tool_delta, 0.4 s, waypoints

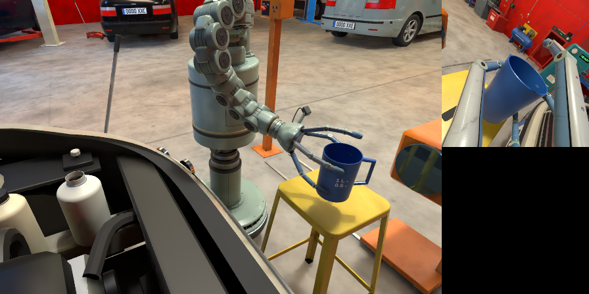R 324 444 645, 76 23 -61, -65 32 -69, 117, tips 0 -47 198, 95 -31 192, 34 46 199, -52 72 193, -80 -26 194. Camera 1271, -1 51 86, 100 2 0

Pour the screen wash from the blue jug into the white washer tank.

R557545433494490512485t500525496i500500500m489484499r511484503l506505501
